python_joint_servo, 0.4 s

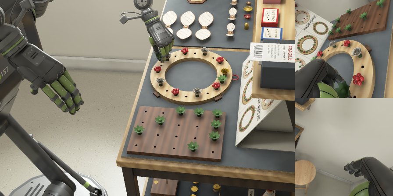R joints 105 45 -51 102 -101 115 -131, 447 -228 499, 0 0 -100, 100 0 0, 96, tips 15 -12 123, 21 106 124, 4 106 125, -13 107 122, -28 104 102. L joints 58 96 -92 101 127 -25 -58, 360 459 64, 3 -3 -100, -85 52 -5, 3, tips 15 -34 123, 16 -60 124, 7 -45 63, -10 -42 56, -22 -42 51. Torso joints 452. Base. Camera 1036 -837 1217, -37 63 -68, 90 43 -9
right.servo_j([1.840, 0.791, -0.895, 1.785, -1.761, 2.009, -2.280])
right.gripper.move(0.096)
right.move_thumb(0.015, -0.012, 0.123)
right.move_index(0.021, 0.106, 0.124)
right.move_middle(0.004, 0.106, 0.125)
right.move_ring(-0.013, 0.107, 0.122)
right.move_little(-0.028, 0.104, 0.102)
left.servo_j([1.013, 1.684, -1.602, 1.770, 2.221, -0.443, -1.013])
left.gripper.move(0.003)
left.move_thumb(0.015, -0.034, 0.123)
left.move_index(0.016, -0.060, 0.124)
left.move_middle(0.007, -0.045, 0.063)
left.move_ring(-0.010, -0.042, 0.056)
left.move_little(-0.022, -0.042, 0.051)
torso.move(0.452)
base.move(0.000, 0.000, 0.000)

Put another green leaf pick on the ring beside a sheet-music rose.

right.servo_j([1.840, 0.791, -0.895, 1.784, -1.762, 2.008, -2.280])
left.servo_j([1.011, 1.674, -1.621, 1.753, 2.255, -0.431, -1.054])
left.gripper.move(0.000)
left.move_thumb(0.016, -0.040, 0.122)
left.move_index(0.017, -0.054, 0.123)
left.move_ring(-0.011, -0.043, 0.056)
left.move_little(-0.021, -0.042, 0.051)
